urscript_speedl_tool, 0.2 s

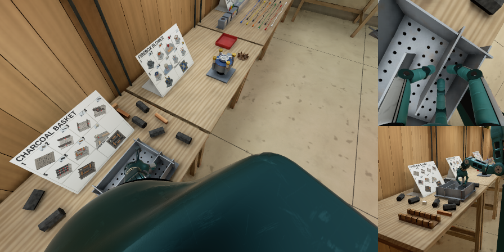R -192 759 211, 14 94 31, 86 3 -51, 28, tips 0 -23 153, 19 11 153, -19 11 152. Base. Camera 850, 0 86 52, 100 0 0

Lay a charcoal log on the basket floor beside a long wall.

speedl(in_tool([0.029, -0.001, -0.090, 0.00, 0.00, 0.00]), a=5)
rq_move(207)
set_thumb([0.000, 0.000, 0.000])
set_index([0.000, 0.000, 0.000])
set_middle([0.000, 0.000, 0.000])
set_base([0.000, 0.000, 0.00])
